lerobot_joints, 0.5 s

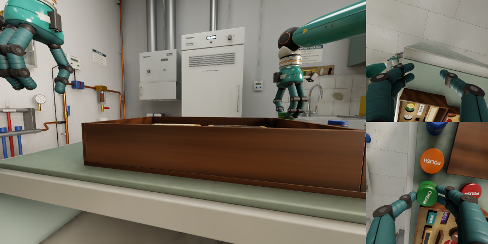R joints 118 79 -80 65 -79 97 24, 602 -425 934, 0 0 -100, -98 19 0, 36, tips 0 -28 145, 12 25 146, -12 25 146. L joints 120 74 -63 99 -74 106 45, 508 226 996, 0 0 -100, 98 -19 0, 51, tips 0 35 146, 12 -33 147, -12 -33 147. Torso joints 358. Base. Camera 183 -13 944, 99 -14 -9, -14 -99 0
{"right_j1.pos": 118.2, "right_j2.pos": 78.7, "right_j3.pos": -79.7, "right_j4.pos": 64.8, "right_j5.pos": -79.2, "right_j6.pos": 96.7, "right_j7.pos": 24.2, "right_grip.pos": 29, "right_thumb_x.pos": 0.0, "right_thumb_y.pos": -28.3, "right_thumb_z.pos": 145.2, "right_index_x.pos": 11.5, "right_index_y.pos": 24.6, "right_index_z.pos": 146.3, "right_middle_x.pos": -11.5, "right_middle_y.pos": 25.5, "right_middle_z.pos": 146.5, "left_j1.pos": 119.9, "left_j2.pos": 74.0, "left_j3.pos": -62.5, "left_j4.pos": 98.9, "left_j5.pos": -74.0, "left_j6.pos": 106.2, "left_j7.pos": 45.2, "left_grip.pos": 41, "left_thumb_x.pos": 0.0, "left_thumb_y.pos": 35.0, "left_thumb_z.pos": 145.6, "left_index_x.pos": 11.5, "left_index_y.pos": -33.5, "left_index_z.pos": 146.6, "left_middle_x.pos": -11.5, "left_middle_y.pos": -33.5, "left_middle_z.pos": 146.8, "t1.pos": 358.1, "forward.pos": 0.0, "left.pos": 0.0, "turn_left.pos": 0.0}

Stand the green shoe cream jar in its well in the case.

{"right_j1.pos": 123.0, "right_j2.pos": 80.3, "right_j3.pos": -76.6, "right_j4.pos": 74.1, "right_j5.pos": -77.8, "right_j6.pos": 102.6, "right_j7.pos": 24.2, "right_grip.pos": 17, "right_thumb_x.pos": 0.0, "right_thumb_y.pos": -17.3, "right_thumb_z.pos": 142.3, "right_index_x.pos": 11.5, "right_index_y.pos": 16.7, "right_index_z.pos": 144.3, "right_middle_x.pos": -11.5, "right_middle_y.pos": 16.6, "right_middle_z.pos": 144.4, "left_j1.pos": 119.9, "left_j2.pos": 74.1, "left_j3.pos": -62.5, "left_j4.pos": 98.9, "left_j5.pos": -74.0, "left_j6.pos": 106.2, "left_j7.pos": 45.2, "left_grip.pos": 41, "left_thumb_x.pos": 0.0, "left_thumb_y.pos": 35.3, "left_thumb_z.pos": 145.9, "left_index_x.pos": 11.5, "left_index_y.pos": -33.8, "left_index_z.pos": 146.7, "left_middle_x.pos": -11.5, "left_middle_y.pos": -33.8, "left_middle_z.pos": 146.9, "t1.pos": 358.2, "forward.pos": 0.0, "left.pos": 0.1, "turn_left.pos": 0.0}
